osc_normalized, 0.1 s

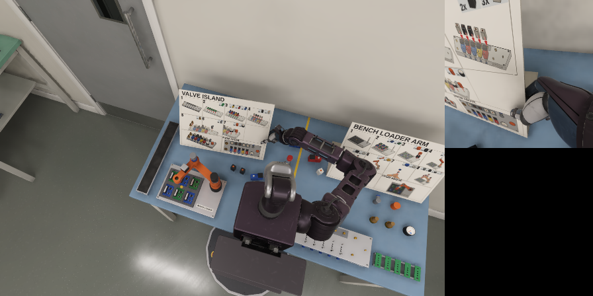R 433 66 915, -41 68 -61, 86 7 -50, 0, tips 12 31 104, 20 41 105, 5 41 105, -9 36 47, -18 35 43. Base. Camera -140 56 2076, 39 14 -91, 28 -96 -3

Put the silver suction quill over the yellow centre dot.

[0.000, 0.000, 0.000, 0.000, 0.000, 0.000, 1.00, 0.001, -0.037, 0.010, 0.000, 0.021, 0.006, -0.001, 0.022, 0.006, 0.000, 0.000, 0.000, 0.000, 0.000, 0.000, 0.000, 0.000, 0.000]
